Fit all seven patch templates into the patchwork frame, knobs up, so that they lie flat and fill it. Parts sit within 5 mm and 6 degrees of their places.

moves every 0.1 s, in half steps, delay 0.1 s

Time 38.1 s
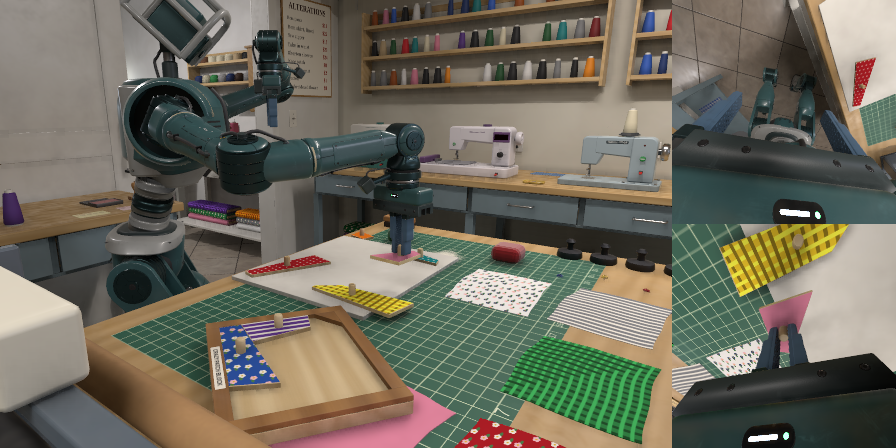C514 R530570470500600500431500572013e461522440 L454512581500600500517500402110e451482653

hold
hold
hold
hold
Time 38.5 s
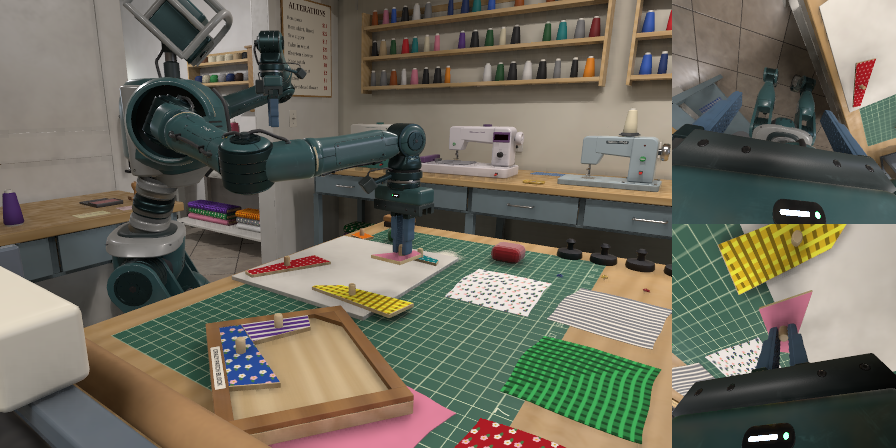C514 R530570471500600500431500572013e461522440 L454512582500600500517500402110e452482654

R489492488500508500500
R476486470500518500500
R456488445500534500500
R441496424500548500500
R435498416500560500500
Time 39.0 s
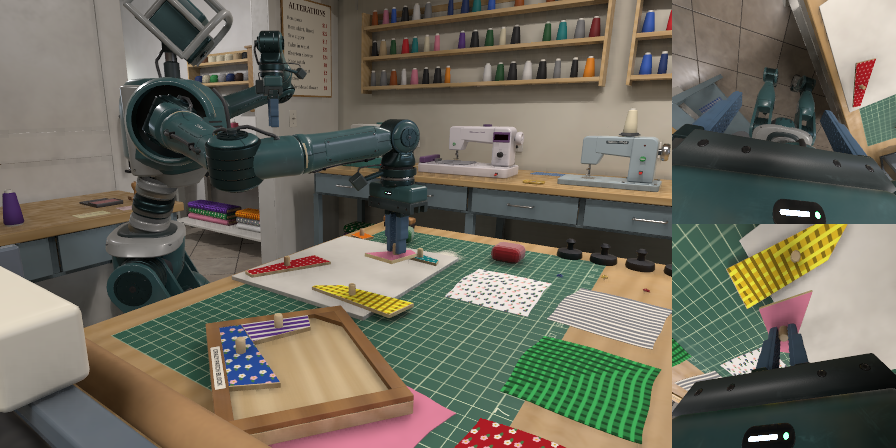C514 R525568464500600500442500582013e455520435 L454512582500600500517500402110e452482653

R433500415501566501500
R434500417501570501500
R437500420500570500500
R438500421500570500500
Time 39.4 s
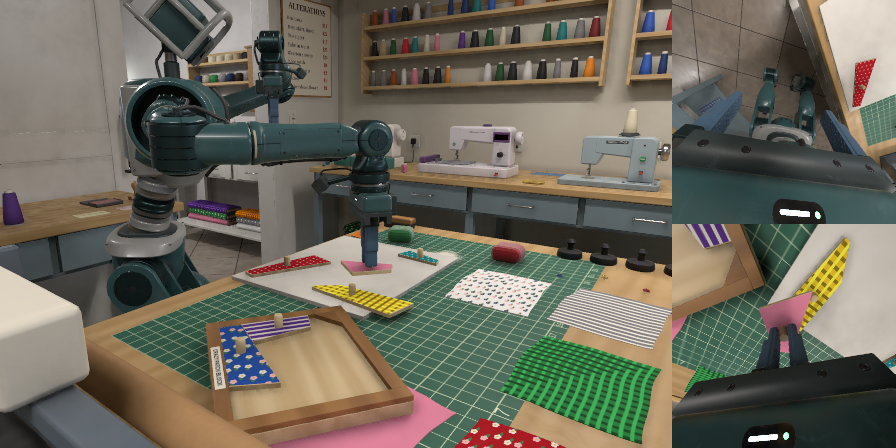C514 R510568445500600500488500599013e438511425 L454512582500600500517500402110e452482653

R438500421500572500500
R438500421500572500500
R437500420500572500500
R437500417500570500500
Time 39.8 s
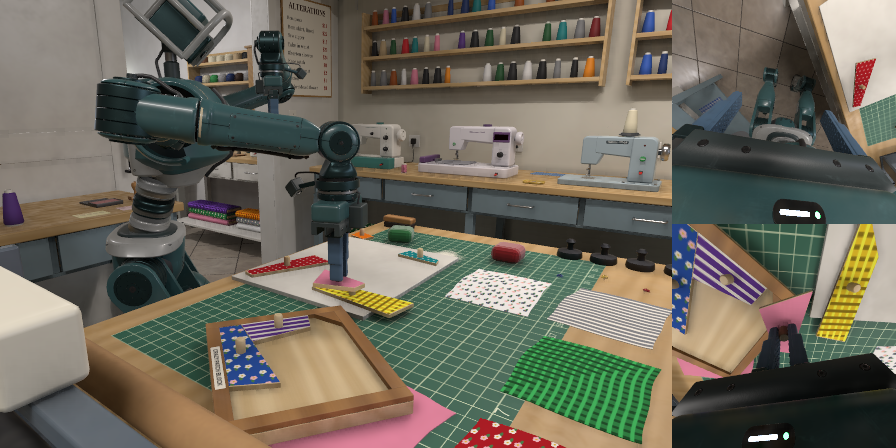C514 R497568428500600499541500591013e422499421 L454512582500600500517500402110e452482653

R437502417500566500500e449466503
R439510420500558500500
R443520427500550500500
R458534447500538500500
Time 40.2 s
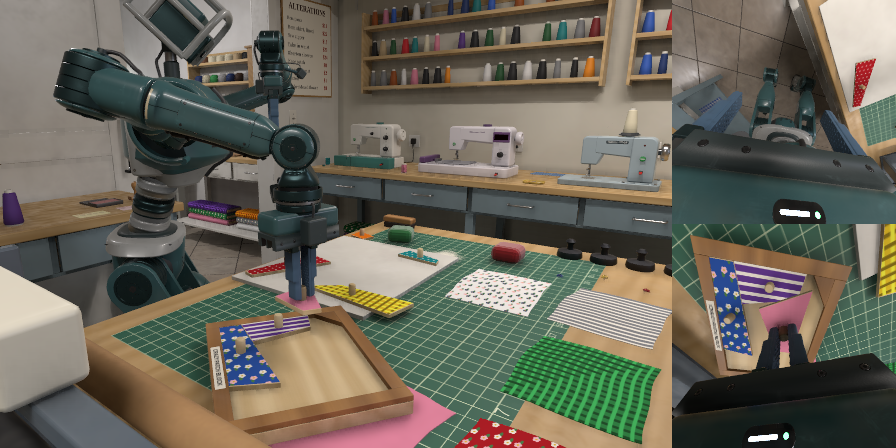C514 R483568410501600499580500560013e411491422 L454512582500600500517500402110e452482653

R475542469500526500500
R490538485
R497528497
R499514501500500500500
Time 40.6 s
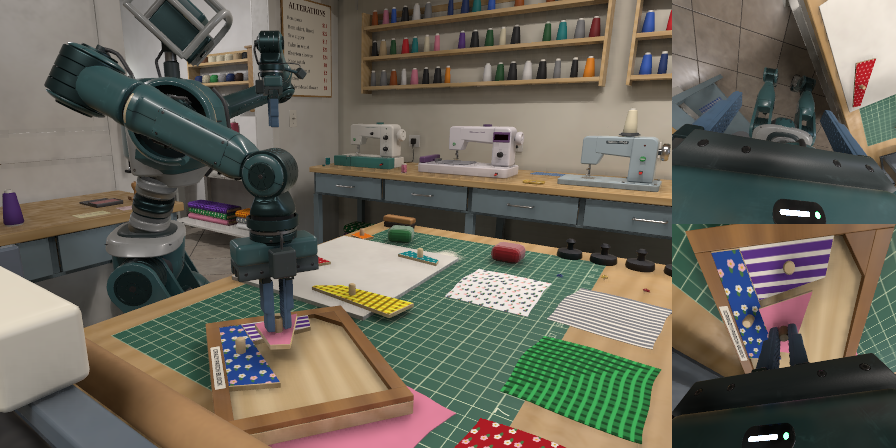C514 R476576402500600499591500542013e410490422 L454512582500600500517500402110e452482653

R501504501
hold
hold
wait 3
R500504500
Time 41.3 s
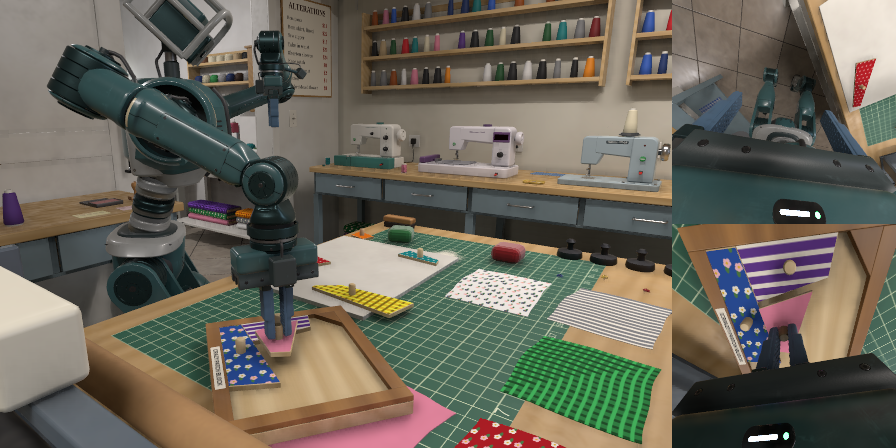C514 R476578402501600499591500542013e411491422 L454512582500600500517500402110e452482653

R499510501499498501500
R499512501
R500512500
R500512500
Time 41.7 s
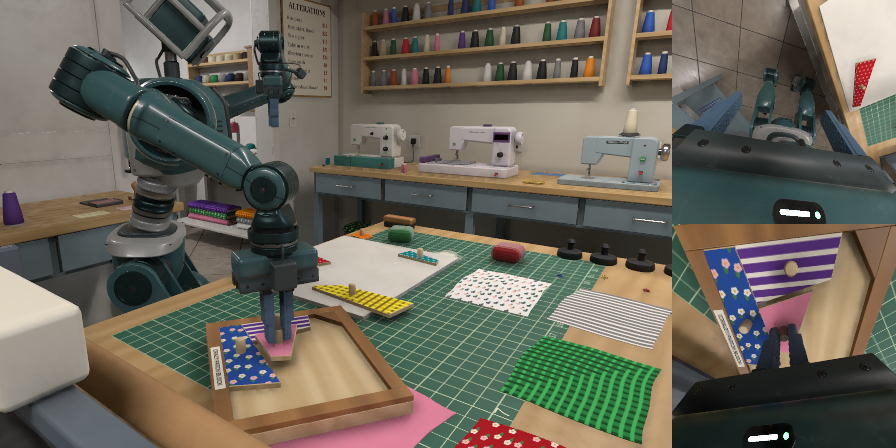C514 R476580402500600499591501542013e411491422 L454512582500600500517500402110e452482653

R499510501
R496506501
R491504502
R494504502
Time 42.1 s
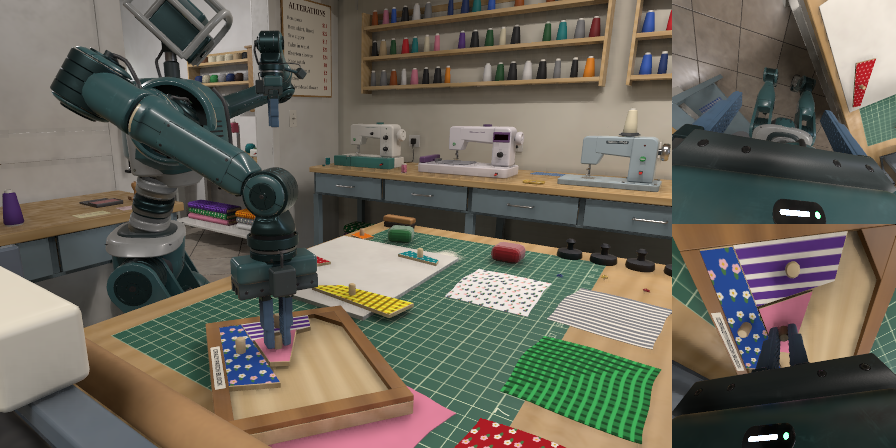C514 R476582402500600499591501542013e412492422 L454512582500600500517500402110e452482653

R499504501
R499504501
hold
hold
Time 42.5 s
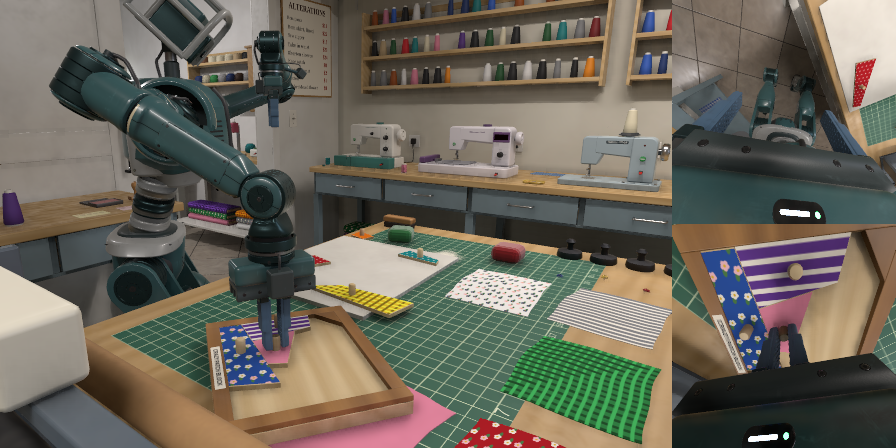C514 R475583402500600499591500542013e412491422 L454512582500600500517500402110e452482653

R499500501500500500515
hold
hold
hold
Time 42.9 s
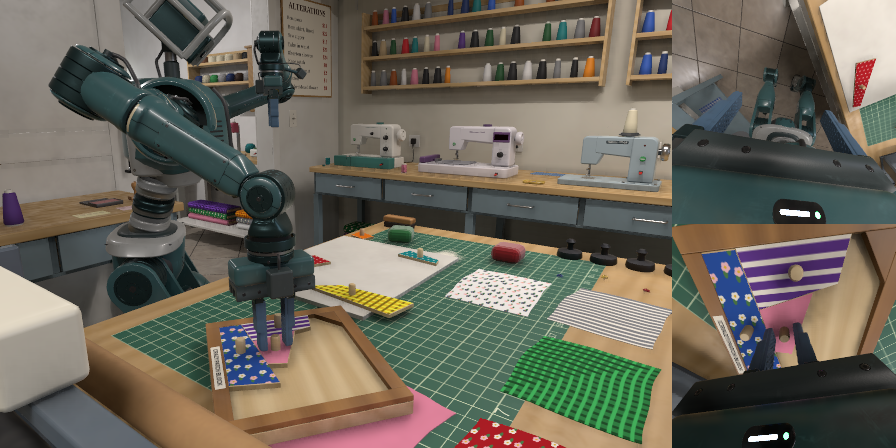C514 R475583402500600499591500542028e412491422 L454512582500600500517500402110e452482653

R501494499
R501476499
R505454509500500500505
R519438531e486492502
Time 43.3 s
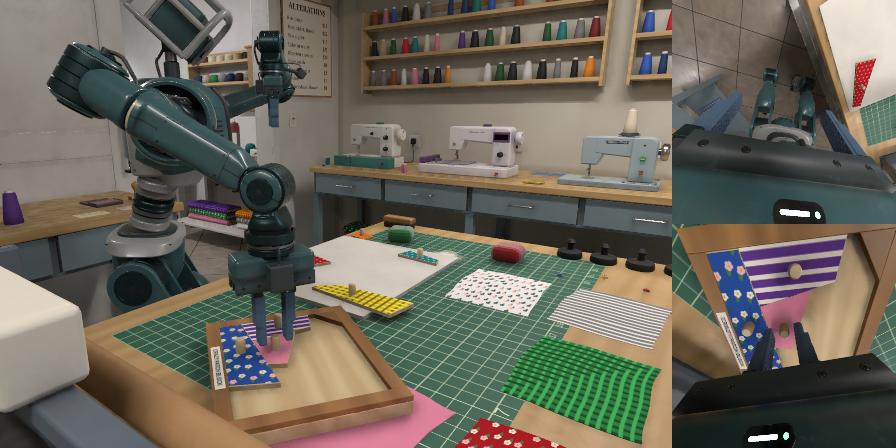C514 R475579402500600499591500542028e411490422 L454512582500600500517500402110e452482653

R535442557
R552464582
R564488599
R566498604
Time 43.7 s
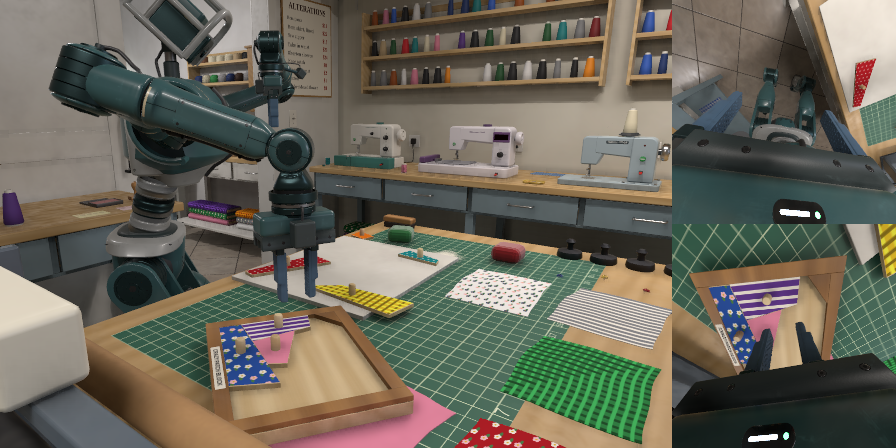C514 R482569414500600498591500542033e411490422 L454512582500600500517500402110e452482653

R566500604
R565502603
R566502604
R566500604
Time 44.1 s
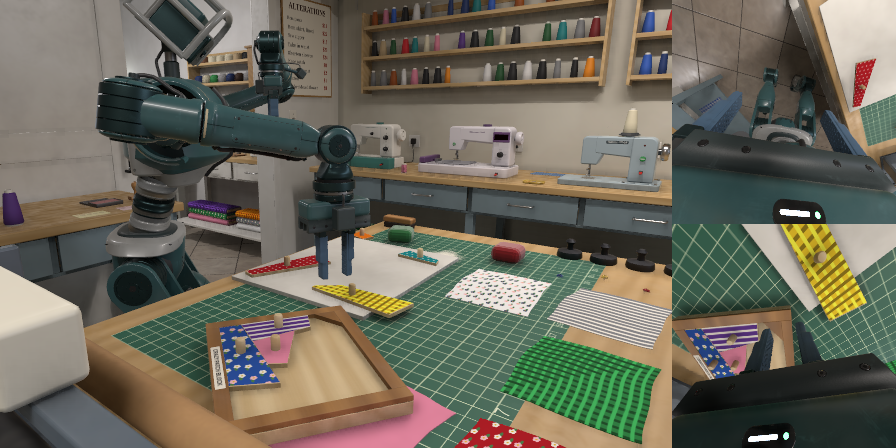C514 R499569440500600498591501542033e424501422 L454512582500600500517500402110e452482653

R566500602501500499500
R568500603
R566500604e593556551
R566500604e593542559
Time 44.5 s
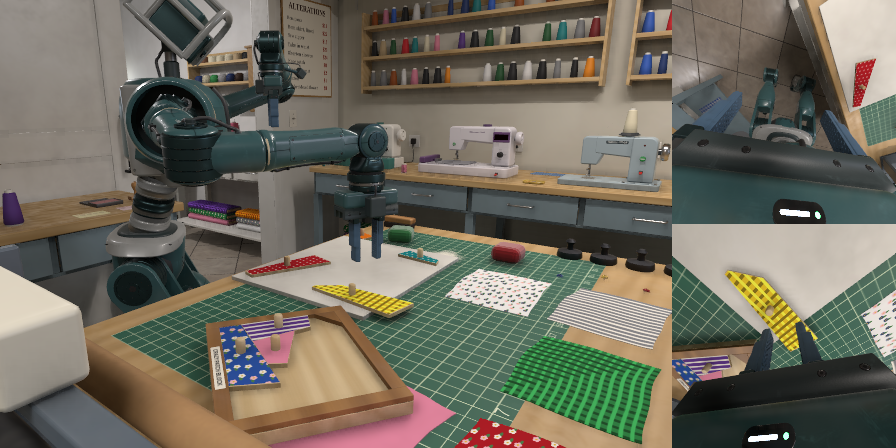C514 R512569460500600499591500542033e443516428 L454512582500600500517500402110e452482653

R566500604
R565500603
R565500603501500499500
R565500603
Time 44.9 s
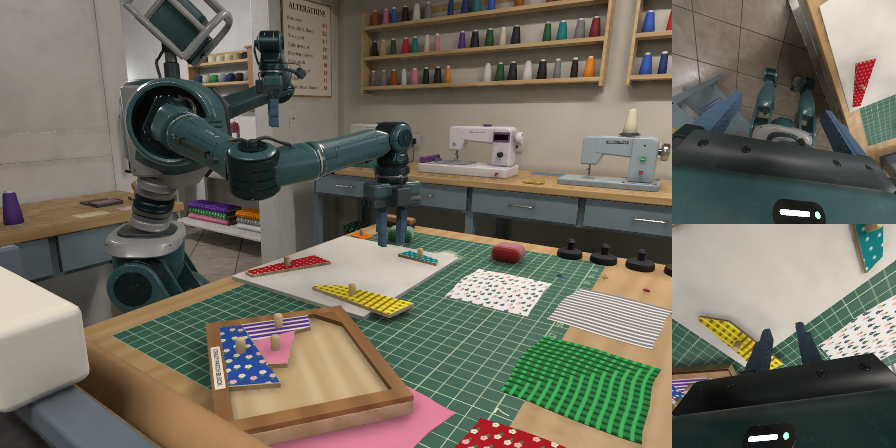C514 R528569486500600499591501542033e464525443 L454512582500600500517500402110e452482653

R568500603
R565504600
R558510593
R548518575
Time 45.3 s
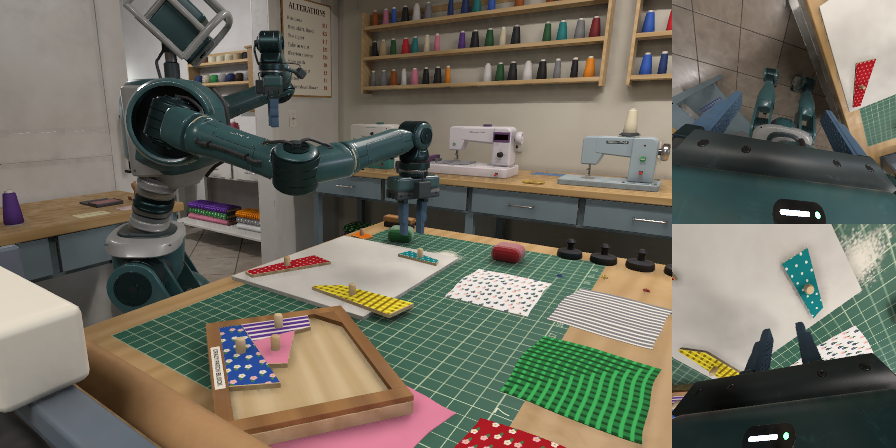C514 R542570508500600499591501542033e479526464 L454512582500600500517500402110e452482653

R537524553
R522528528501500499500
R511524512
R503514503
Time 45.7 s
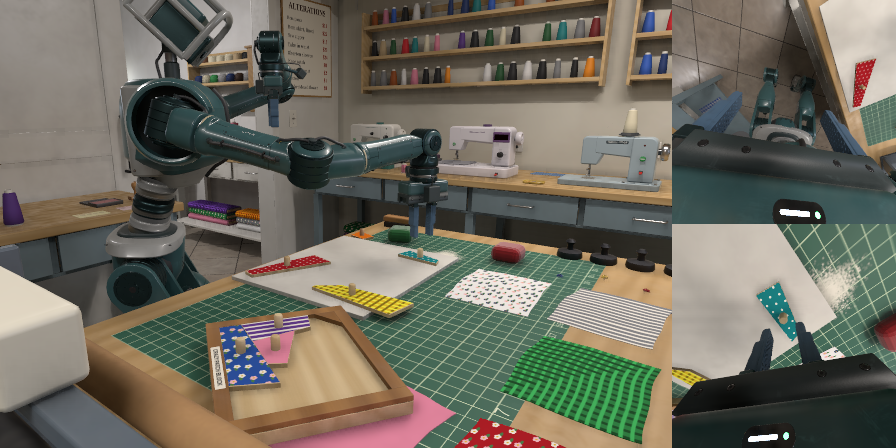C514 R549575518500600500591501542033e485526479 L454512582500600500517500402110e452482653

hold
hold
R499522499
R496544498
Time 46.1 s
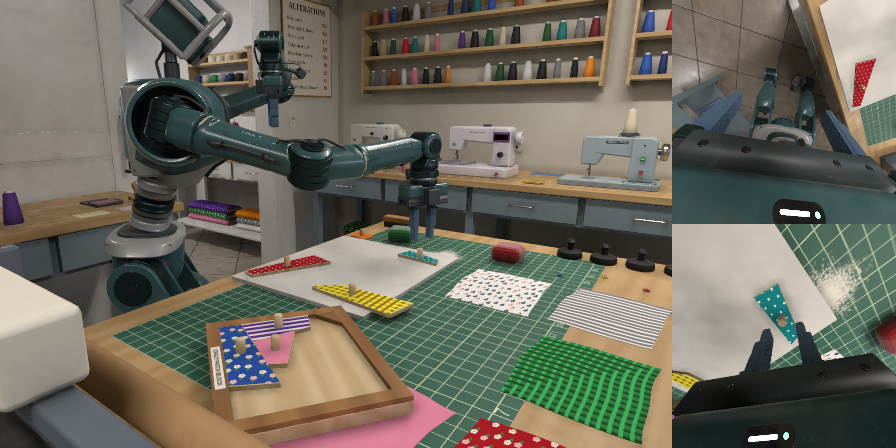C514 R549576519500600500591500542033e485527479 L454512582500600500517500402110e452482653

R497548500
R500540500
R500526500
R499516501
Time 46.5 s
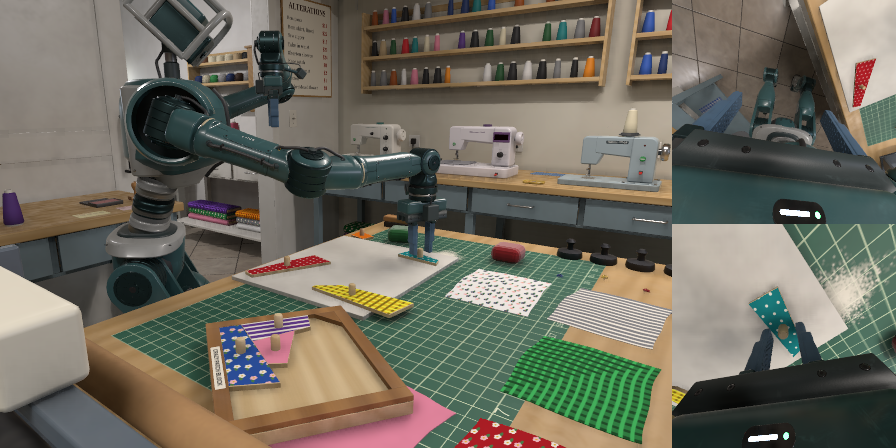C514 R548586519500600500591500542033e484530480 L454512582500600500517500402110e452482653

R500508500
hold
hold
R500500500500500500467
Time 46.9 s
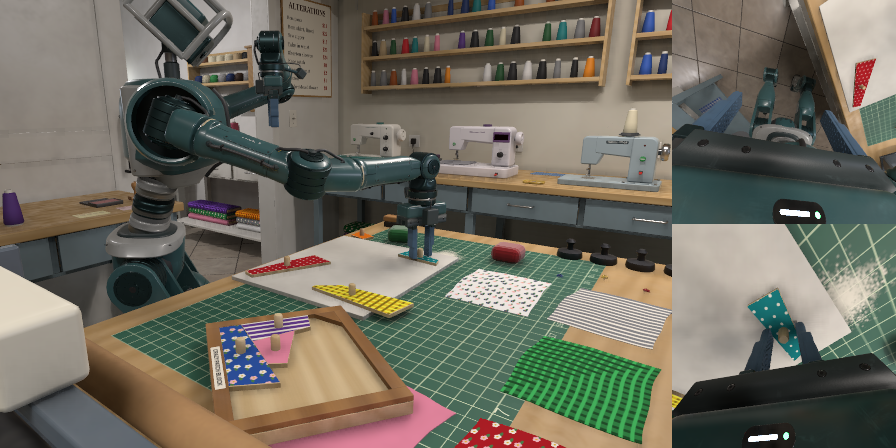C514 R548587519500600500591500542033e484531480 L454512582500600500517500402110e452482653

hold
hold
hold
hold
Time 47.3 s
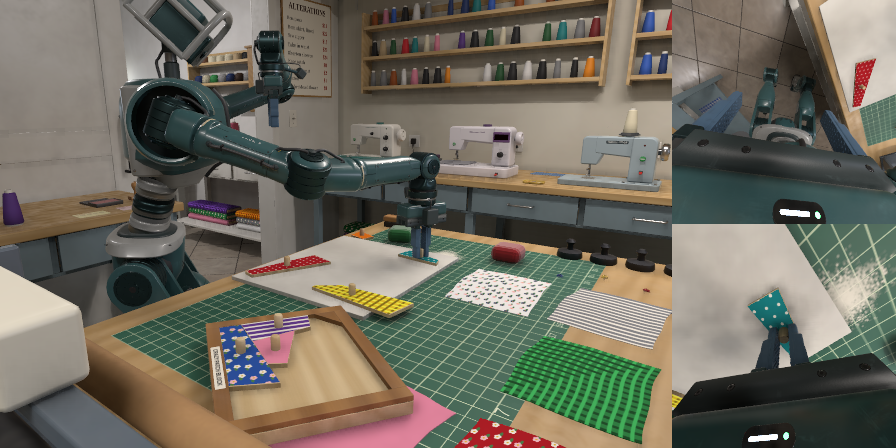C514 R548587519500600500591500542014e484531480 L454512582500600500517500402110e452482653

hold
R500498500
R500486500
R500470500
R500454500
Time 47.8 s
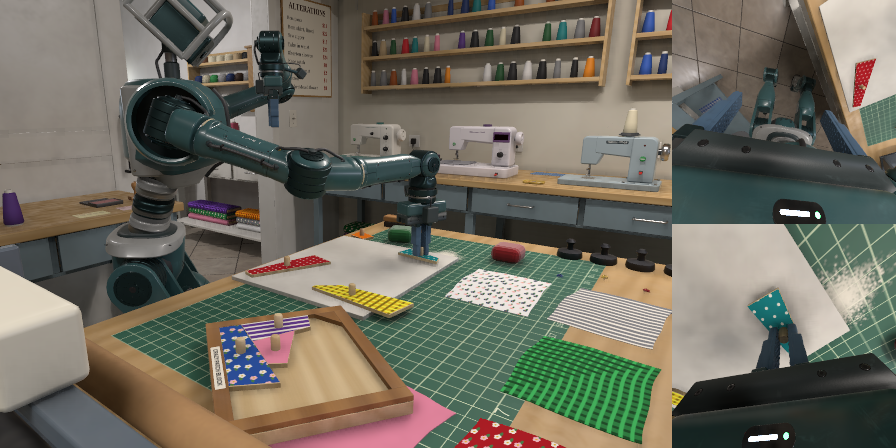C514 R548585519500600500591500542013e484531480 L454512582500600500517500402110e452482653

R499446501
R500452500
R500466500
R500482500
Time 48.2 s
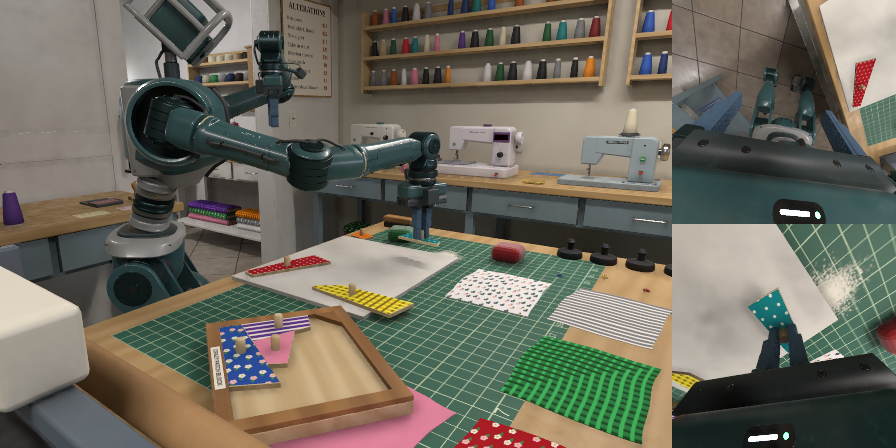C514 R548576519500600500591500542013e485527479 L454512582500600500517500402110e452482653

hold
hold
R494486487500492500500
R485470474500484500500
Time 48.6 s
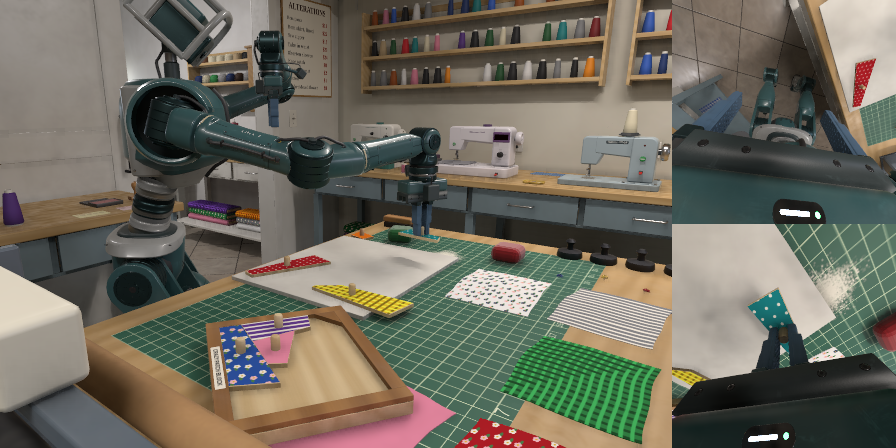C514 R548573519500600500590500543013e485526479 L454512582500600500517500402110e452482653

R468470443500470500500
R453480414500458500500
R445492399500448503500
R442498396500442503500
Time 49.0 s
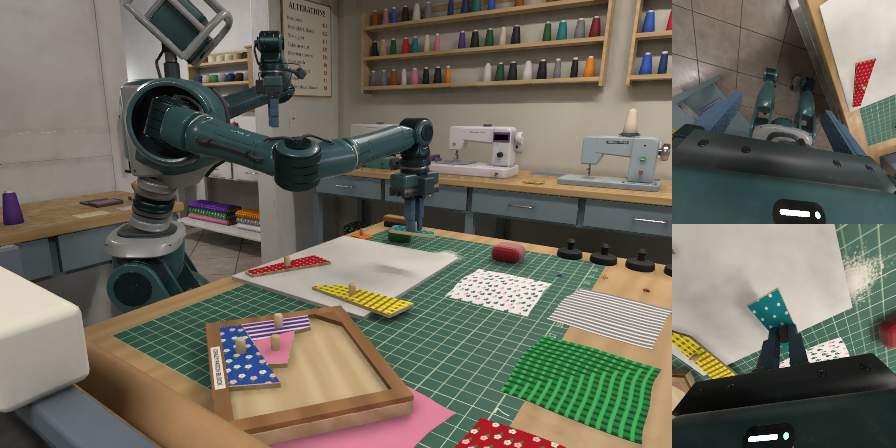C514 R540568504501600500577499564013e480525465 L454512582500600500517500402110e452482653

R442500399499438501500
R443500400500434500500
R445500402500434500500
R446502403499434501500
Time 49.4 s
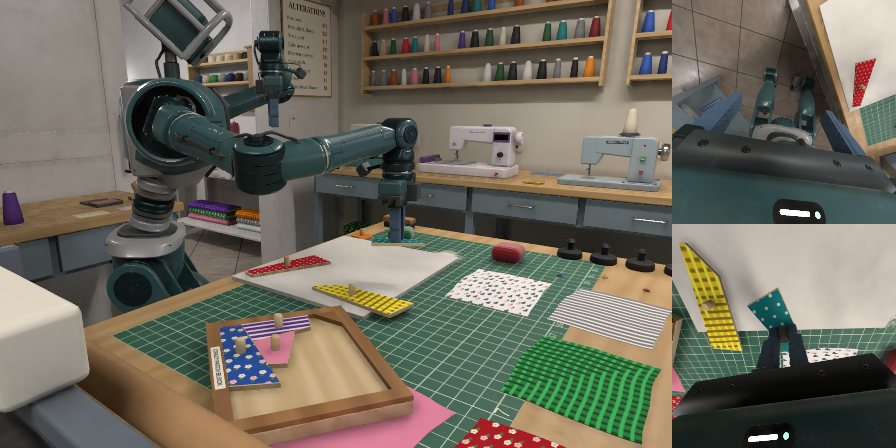C514 R529567484501600500543500590013e466523444 L454512582500600500517500402110e452482653

R447502405499432501500
R447500405500430500500
R447500405500430500500
R447500405499432501500
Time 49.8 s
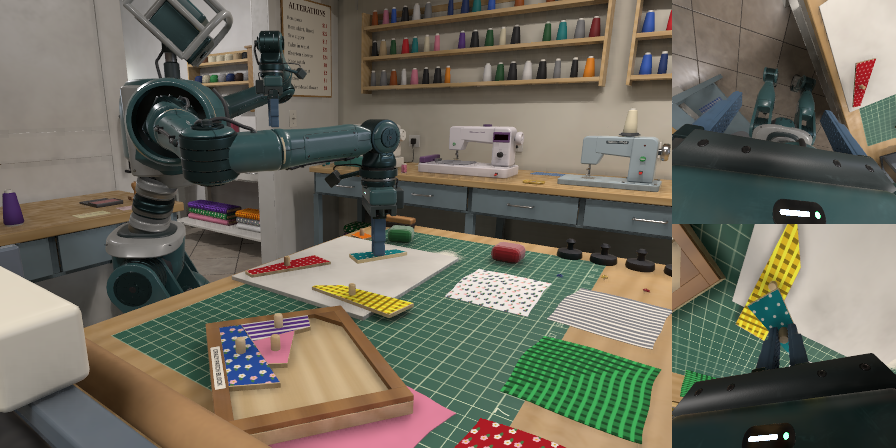C514 R516568460501600500486500599013e449517431 L454512582500600500517500402110e452482653

R447500405499432501500
R449500404500432500500
R448500402500434500500
R446500401499434501500
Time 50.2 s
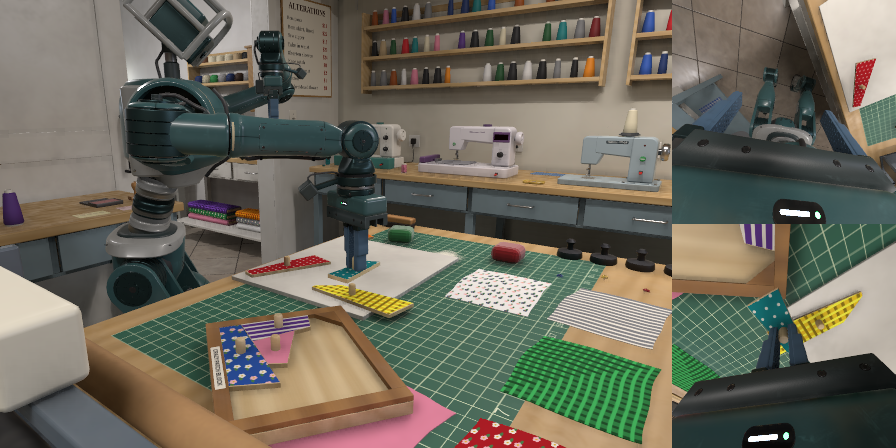C514 R504568439500600500439500579013e433508423 L454512582500600500517500402110e452482653

R445500399499436501500
R444502398500440500500
R445510402500446500500
R451522412500454500500
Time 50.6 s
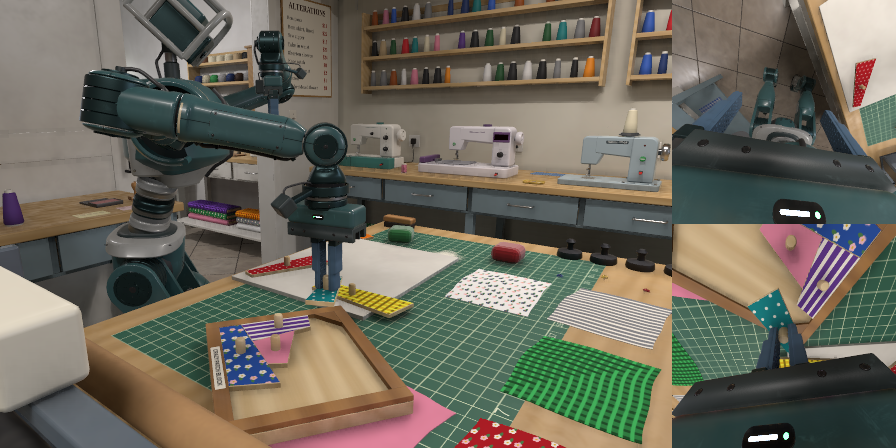C514 R494568420500600500412500548013e420498421 L454512582500600500517500402110e452482653

R467536439499466501500
R481546463499476501500
R492542485500486500500
R499530496
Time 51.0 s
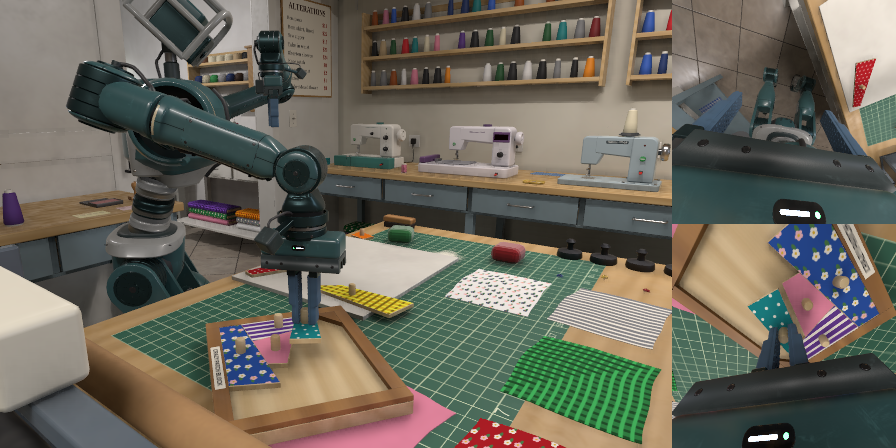C514 R486576405499600501402499522013e416496421 L454512582500600500517500402110e452482653

R500514500
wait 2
R500500500
hold
R500502500
R501506501
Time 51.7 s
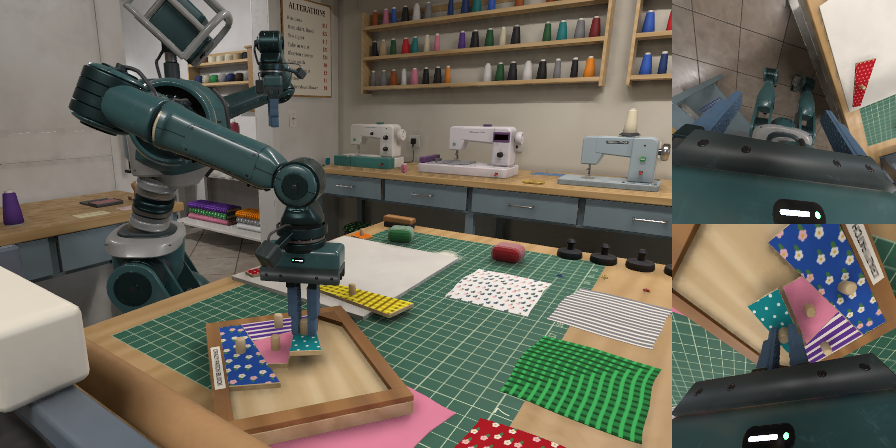C514 R486579405500600501402500521013e417497421 L454512582500600500517500402110e452482653

R500510503
R500512503
R501512501
R500512500
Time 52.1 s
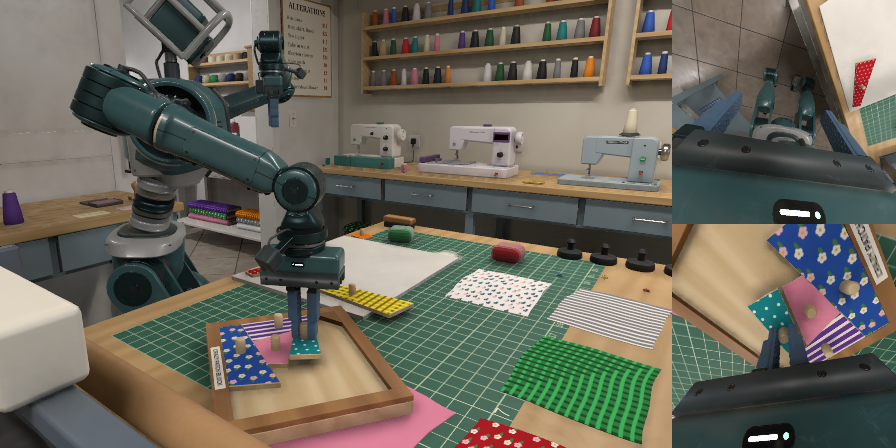C514 R485581405500600501402500521013e418497421 L454512582500600500517500402110e452482653

R499510501
R497506503
R494504505
R496504504
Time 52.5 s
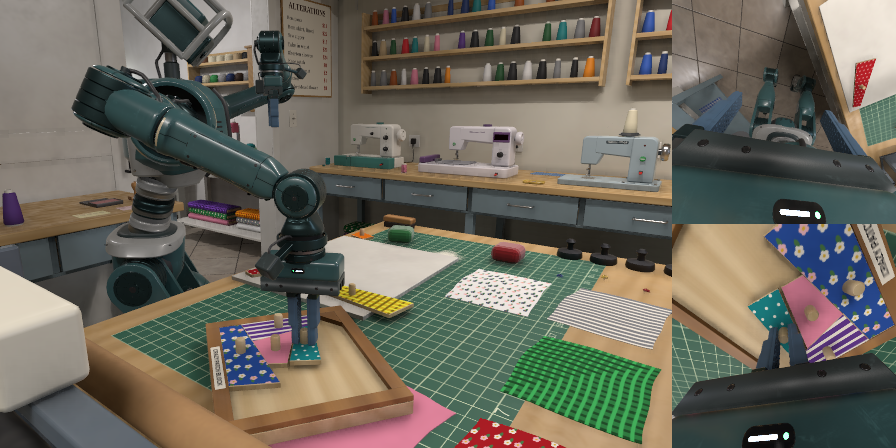C514 R485583405500600501402500521013e418497421 L454512582500600500517500402110e452482653

R499504501
R500504503500500500500
hold
hold
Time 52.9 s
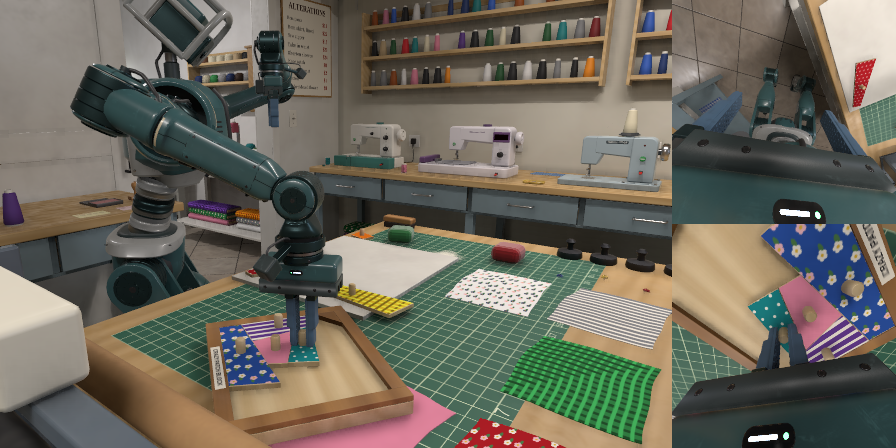C514 R485584406500600500402500521013e418497421 L454512582500600500517500402110e452482653

R499500501500500500515
hold
hold
hold
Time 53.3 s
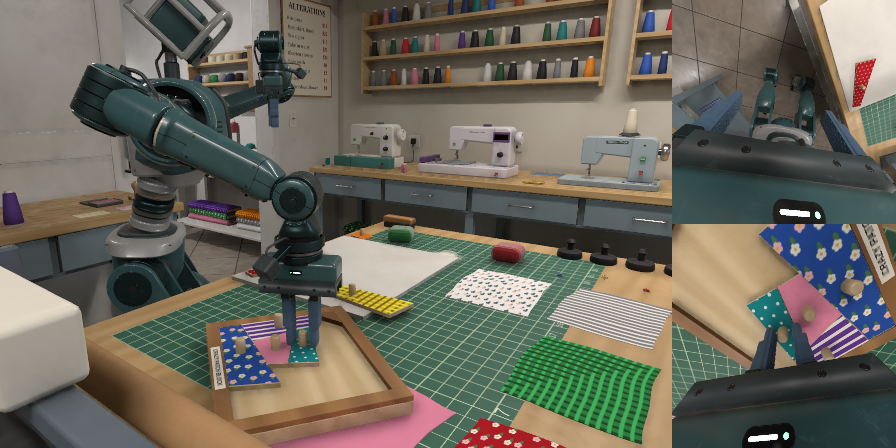C514 R485584406500600500402500521028e418497421 L454512582500600500517500402110e452482653

R501494499
R501476499
R501456507500500500505
R504438531e479490500
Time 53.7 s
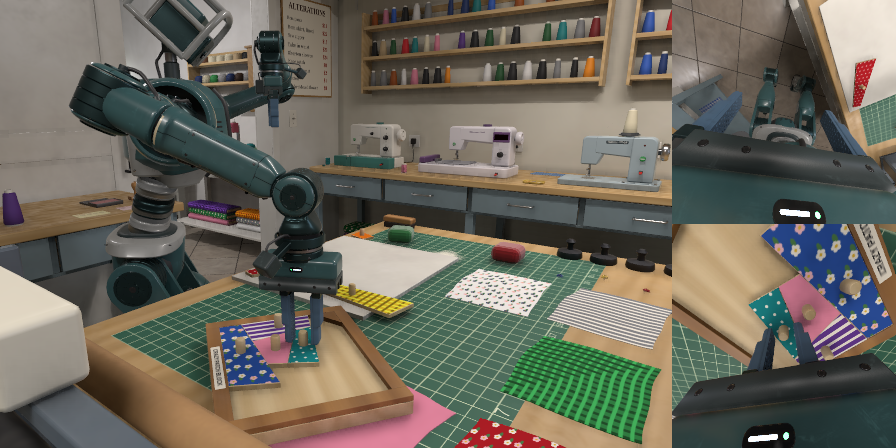C514 R485582406500600500402500521028e417496421 L454512582500600500517500402110e452482653

R511436560500502500500e483498499
R516458590500506500500e497500500
R521484610501506501500
R521496620501506501500
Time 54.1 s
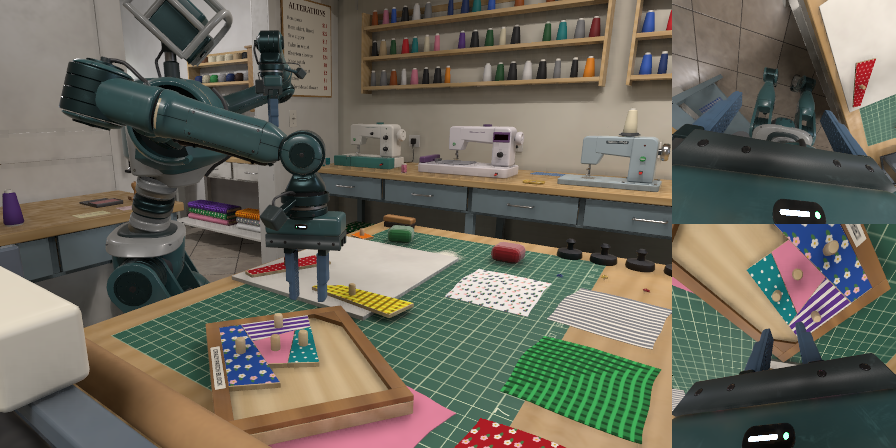C514 R487570418501600500403501523033e414495421 L454512582500600500517500402110e452482653

R523500619500506500500
R521500620500506500500
R521500620501506501500
R523500619501508501500
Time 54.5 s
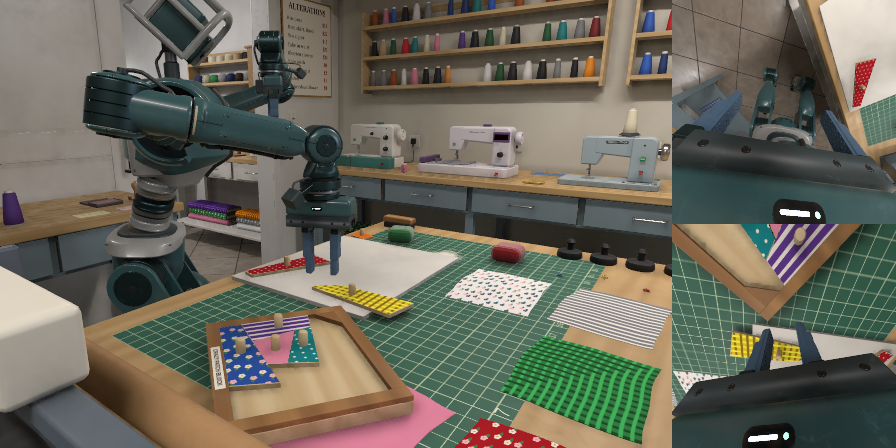C514 R492569445500600499404500528033e422500421 L454512582500600500517500402110e452482653

R523500619501508499500
R523500619501508499500
R523502619500508500500e589554536
R523502619500508500500
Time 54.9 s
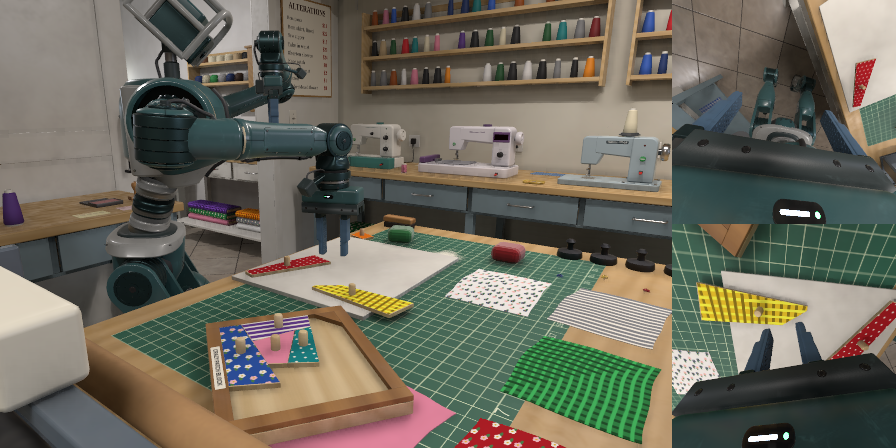C514 R497569471500600500406500533033e437512425 L454512582500600500517500402110e452482653

R523500619500508500500
R522500617500508500500
R521500620501508499500
R522500617501508499500
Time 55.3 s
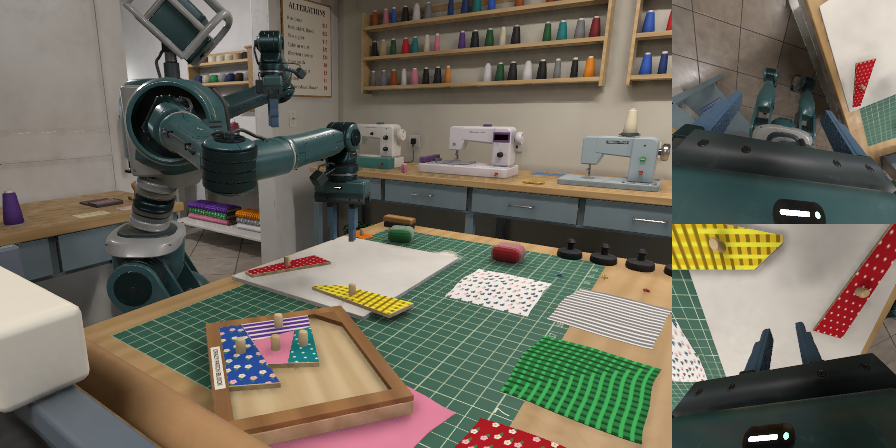C514 R502569498500600499408500539033e458523437 L454512582500600500517500402110e452482653

R522500617500508500500
R523500619500508500500
R523500622503508500500e562506603
R521500620503506500500e555486598
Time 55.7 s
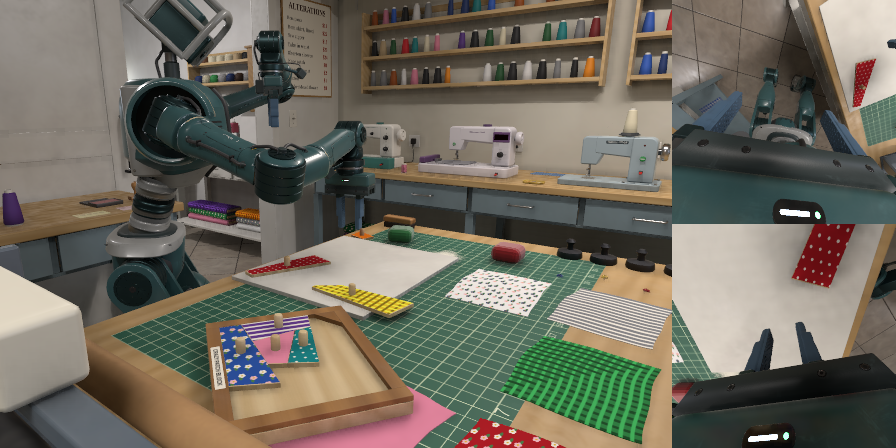C514 R507569524500600499411500545033e475529458 L454512582500600500517500402110e452482653

R523500619501506499500
R524500618500506497500
R523502616500506500500
R522508615500506500500
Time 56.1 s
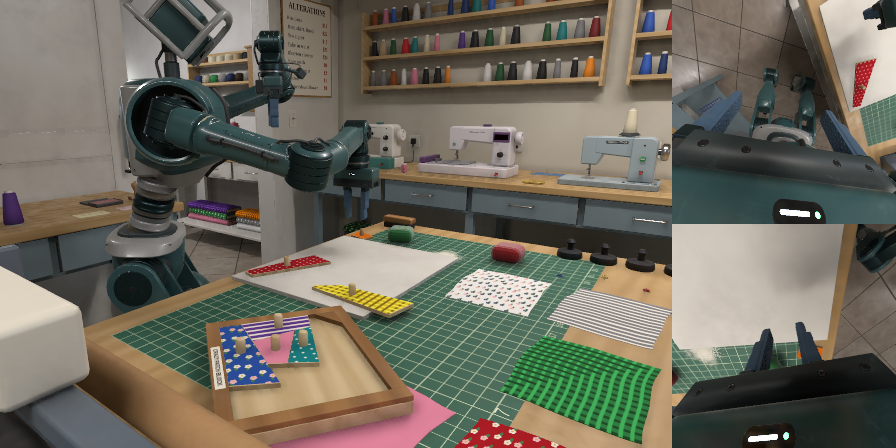C514 R512569550500600499413500549033e485527481 L454512582500600500517500402110e452482653

R521516607501504499500
R519526588501504499500
R514534560
R508534533
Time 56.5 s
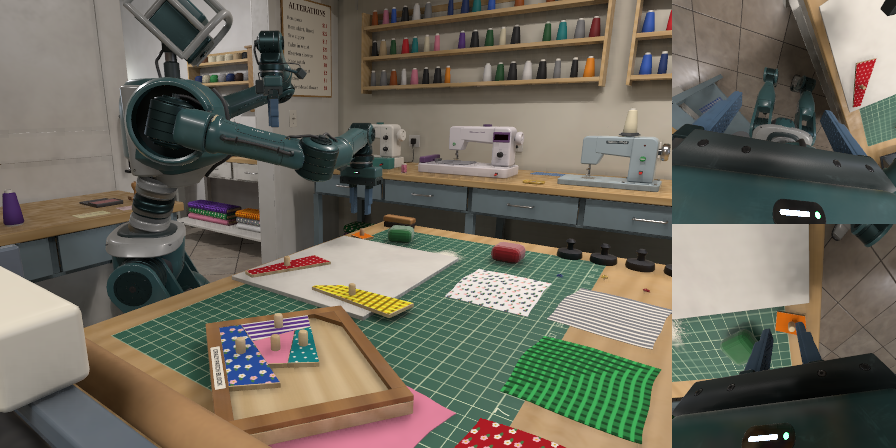C514 R516573573499600499415500553033e487526505 L454512582500600500517500402110e452482653

R504528513
R503516503501502499500
hold
R501500499501500499500
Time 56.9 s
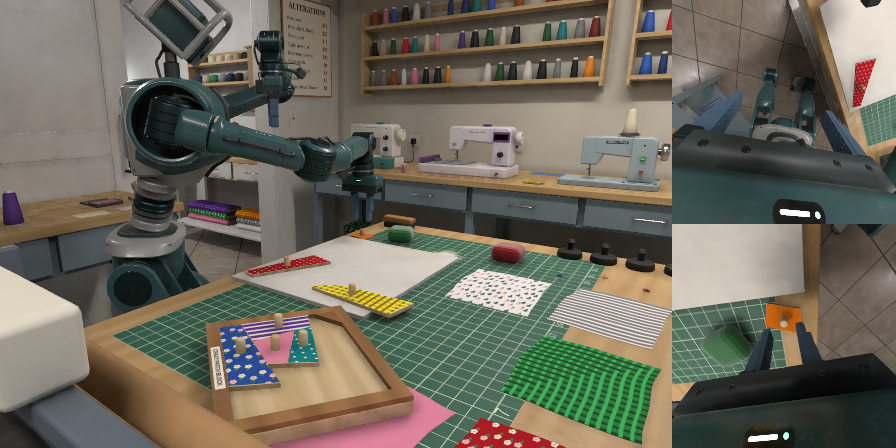C514 R517578578500600499415500553033e486528510 L454512582500600500517500402110e452482653

hold
hold
R500518500
R500536500
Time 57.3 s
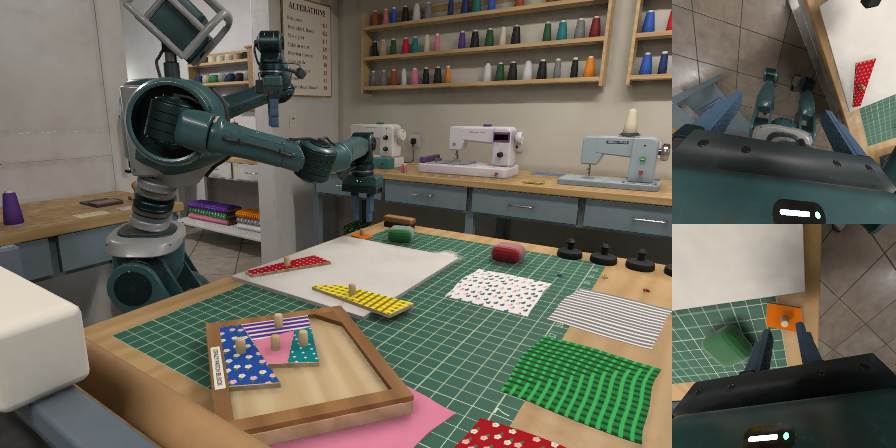C514 R517578578500600500415500553033e486528509 L454512582500600500517500402110e452482653

R499540501
R499536501
R500526500
R501516499
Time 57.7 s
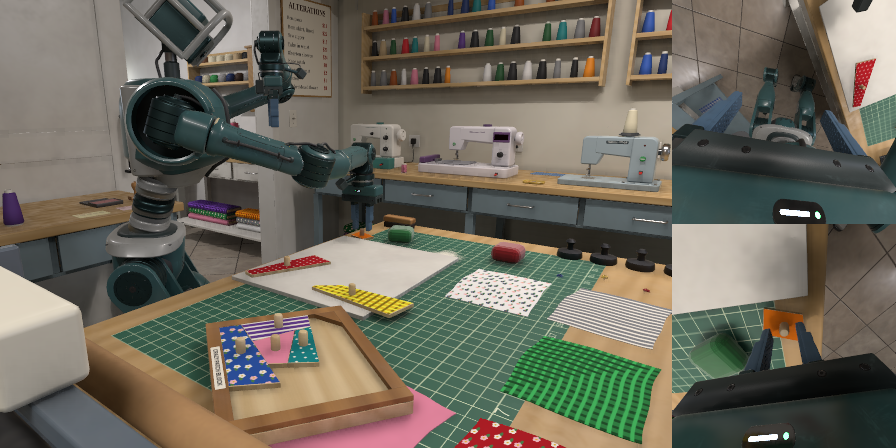C514 R517585578500600500415500553033e485531510 L454512582500600500517500402110e452482653

R500508500
hold
R500500500
R500500500500500500467
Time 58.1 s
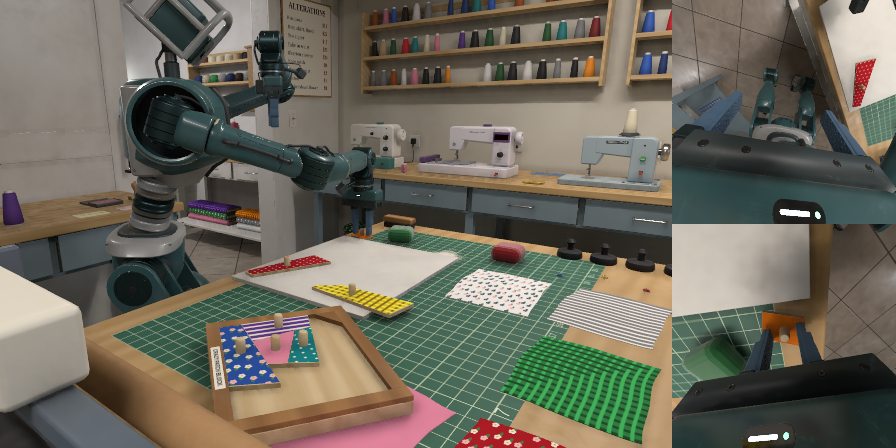C514 R517589578500600500415500553033e484532510 L454512582500600500517500402110e452482653

hold
hold
hold
hold
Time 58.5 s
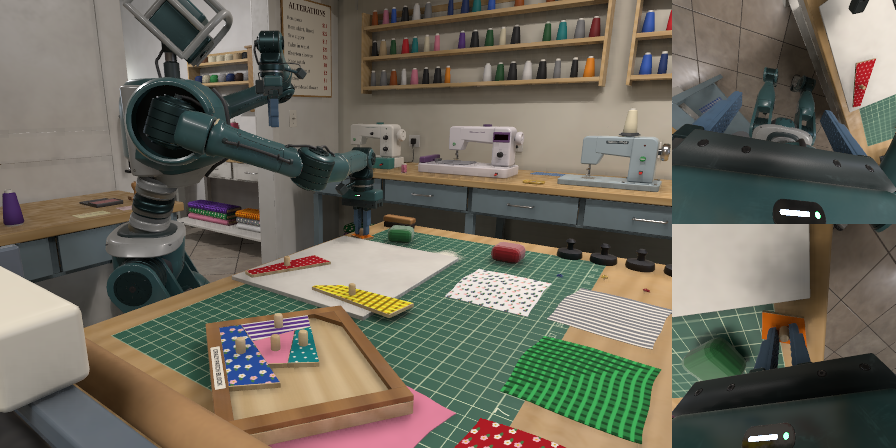C514 R517589578500600500415500553014e484532510 L454512582500600500517500402110e452482653

hold
R501496499
R501486499
R500472500
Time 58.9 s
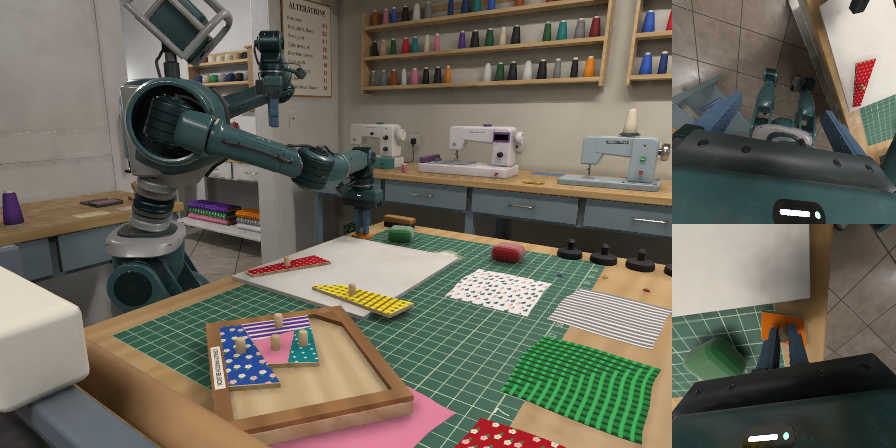C514 R517588578500600500415500553013e484532510 L454512582500600500517500402110e452482653

R499456501
R500446500
R500450500
R500464500
